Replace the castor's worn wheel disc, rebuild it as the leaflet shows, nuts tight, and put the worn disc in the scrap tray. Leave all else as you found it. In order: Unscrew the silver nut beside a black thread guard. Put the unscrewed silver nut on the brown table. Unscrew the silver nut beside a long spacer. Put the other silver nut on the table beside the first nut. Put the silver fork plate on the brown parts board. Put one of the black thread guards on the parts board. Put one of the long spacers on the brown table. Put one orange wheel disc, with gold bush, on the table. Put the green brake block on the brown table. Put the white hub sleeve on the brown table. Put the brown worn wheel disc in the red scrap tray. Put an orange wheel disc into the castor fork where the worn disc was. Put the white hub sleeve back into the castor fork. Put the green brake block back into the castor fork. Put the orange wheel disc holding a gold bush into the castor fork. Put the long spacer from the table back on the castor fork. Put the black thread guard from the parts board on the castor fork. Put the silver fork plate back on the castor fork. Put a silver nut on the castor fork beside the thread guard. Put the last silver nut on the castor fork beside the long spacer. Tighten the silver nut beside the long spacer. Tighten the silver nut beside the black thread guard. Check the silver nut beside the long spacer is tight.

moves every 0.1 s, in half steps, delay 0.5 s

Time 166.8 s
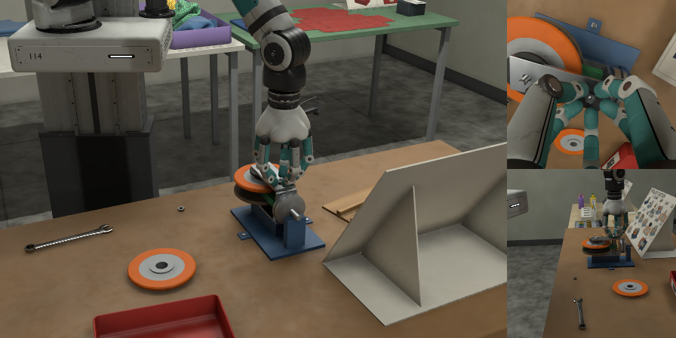C526 R515635512500600500481500402019t500482646i517494645m511514645r489514645l483495645e454502554

Rt500505500i496501500m497497500r503496500l505502500
Rt500505500i495502500m497496500r503496500l505502500
Rt500505500i495501500m497496500r503496500l505502500
Rt500500499i495502500m497496500r503496500l506502500
Rt500499499i495502500m497496500r501499500l501500499
Rt500501499i498501499m499498499r501498499l503501498
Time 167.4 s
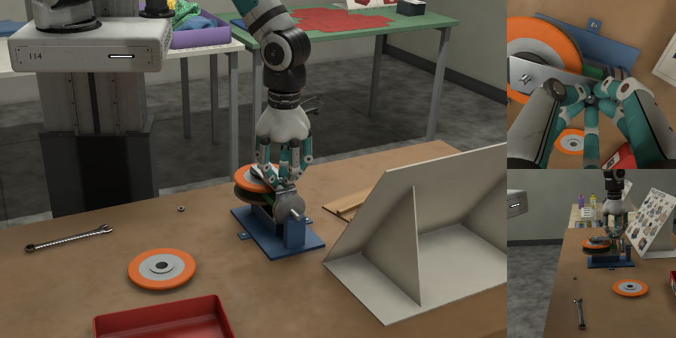C526 R515635512500600500481500402014t500486647i516495647m509513647r491512647l485495647e454502554

Rt500507498i493502496m496494496r505493496l509503495
Rt500508497i492503494m495493494r506492494l511504494
hold
Rr503494496
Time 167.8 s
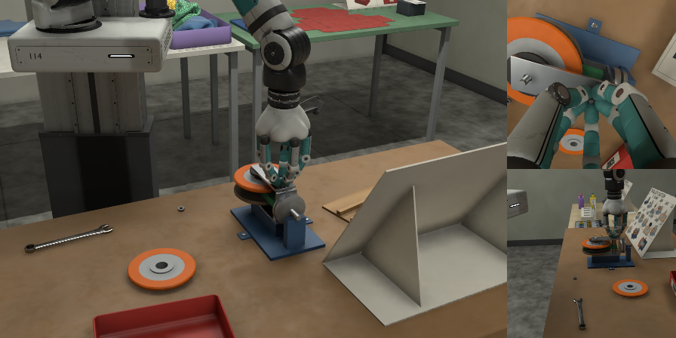C526 R515634512500600500481500402009t500487647i512496648m507510648r493510648l488496648e454502554

R498502502500494500500t500506497i494502496m496495496r504494496l508503495
R498502502498486500500i492502496m495494496r505493496l509504495
R498502502498486498500t500507496i491503495m494492495r505492494l510504494
Rt500508495i490503494m494491494r506491493l511505493
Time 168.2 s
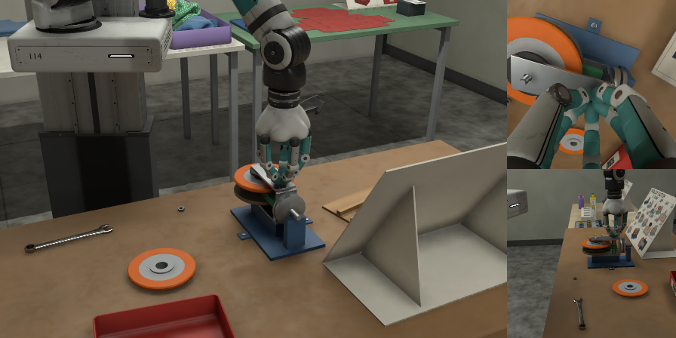C526 R515634512500600500481500402002t500490646i509497645m505507645r495507645l492496646e454502554

R498502500t500509495i489503493m493490493r507490492l513505492
Rt500509495i488504492m492490492r508489492l514506491
hold
R498502500500492500500
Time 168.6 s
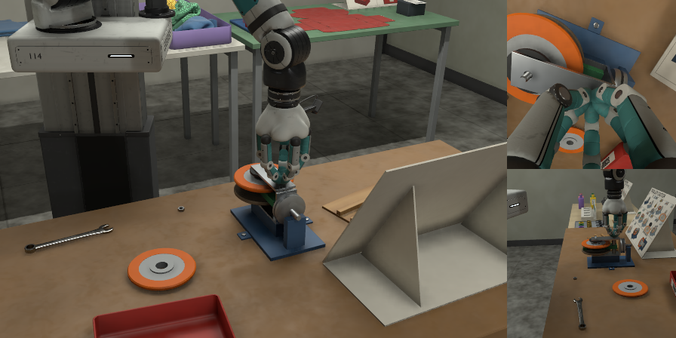C526 R515634512500600499488499401001t500490646i509498645m505507645r495507646l492496646e454501554

R498502500500484500500
R498502500500486500500
hold
hold
R496502499500490500500
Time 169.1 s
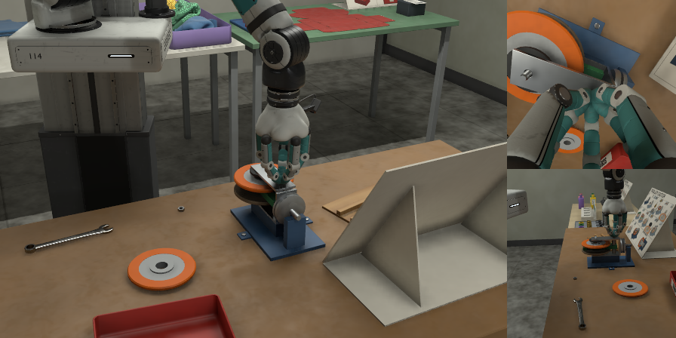C526 R515634512500600499490500400001t500491646i509498645m505507645r495507646l492496646e454502554

R496502501500484500500
R496502501500488500500
hold
hold
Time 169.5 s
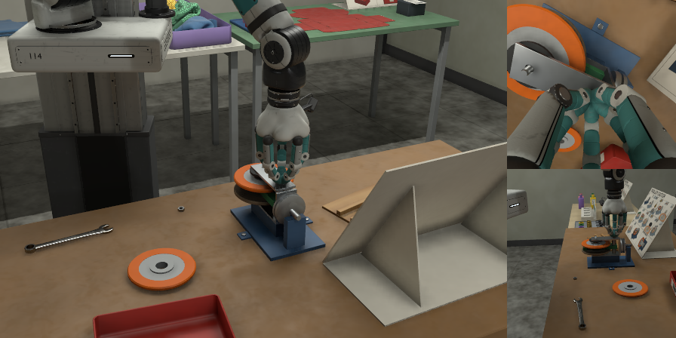C526 R515634512500600500496500400001t500491646i509497645m505507645r495507646l492496646e454502554

R498498502
hold
hold
hold
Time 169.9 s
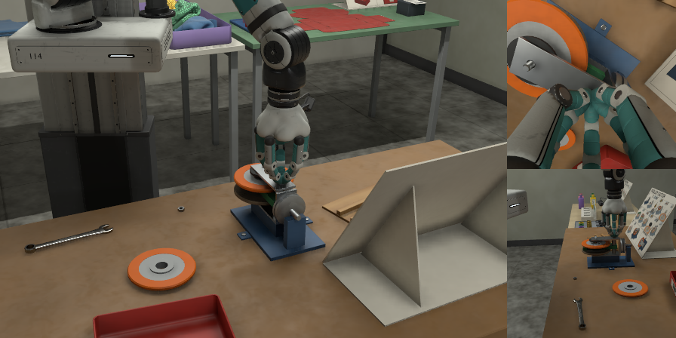C526 R515634512500600500504500400001t500491646i509498645m505507645r495507646l492496646e454502554

Rm492489492r508489491
Rt500506496i491502494m495492494r506492493l510504493
Rt500498499i500500498m500500498r500500498l500501497
Rt500492501i508497501m505507501r495507501l492498500
Rt500491501i509497502m506508502r494508502l490498501
Rt500492501m505507502r495507502
Rt500497500l496499501
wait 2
R498500502
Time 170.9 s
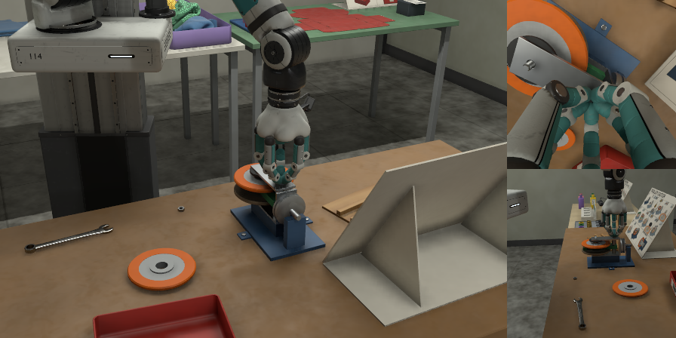C526 R515634512500600500504500400013t500484646i514495646m508512646r492512646l486495645e454502554

R498504502
R498504502
R498502502
hold
hold
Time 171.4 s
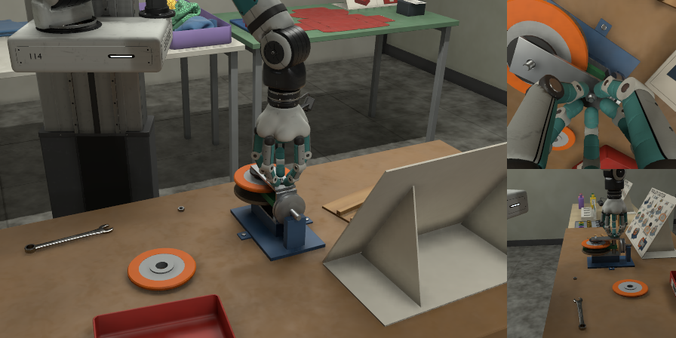C526 R515634512500600500504500400021t500481646i518494647m511515647r489515647l483494646e454502554

Rt500502500i497501500m498498500r502498500l502501500
Rt500504500i495502500m497496500r503496500l504501500
Rt500504500m497496500r503496500l504501500
R497502504t500504500i495502500m497496500r503496500l505501500
Rt500504500i495502500m497496500r503496500l505501500
Ri500500499m497496500r503496500l501500500
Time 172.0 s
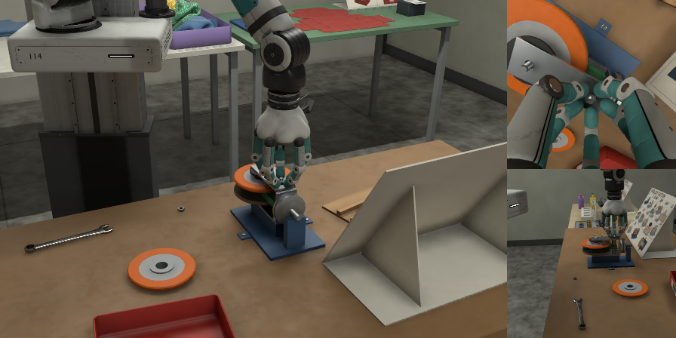C526 R515635512500600500504500400020t500482646i517494647m510515647r489515647l483495646e454502554

R498506502t500499500i501500499m497495499r500500499l500500499
R498508502t500504498i492502496m496495496r504494496l507502496
R495508503t500507497i490503496m495493495r506493495l510504495
Rt500506497i491503496m496494495
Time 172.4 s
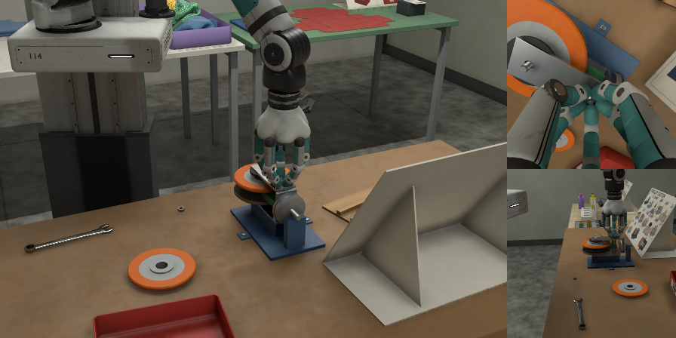C526 R516635512500600500504500400010t500486647i512496647m507510647r492510647l487496647e454502554

R495506503
Ri492503496
R495508503t500502499
Rl507502496
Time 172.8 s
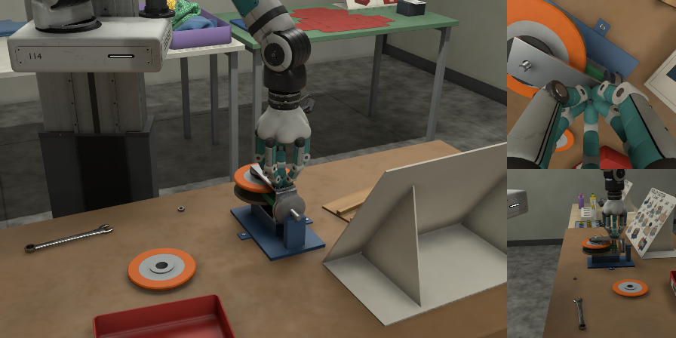C526 R516635511500600499504499400003t500489646i510497646m505507646r494507645l490497645e454502554

hold
Rm497496497
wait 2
R495510503500498500500
R495510503500490500500i491503495
R495510503500484500500
R497510504500482500500t500503498m497495497r504495496
R495510503500480500500t500504497i492503495m496494496r505494495l508503495
R495510503502480500500t500505497i491503494m495493495r506493494l509504494
R495510503502486500500i489503494m495492495r507493494l510505494
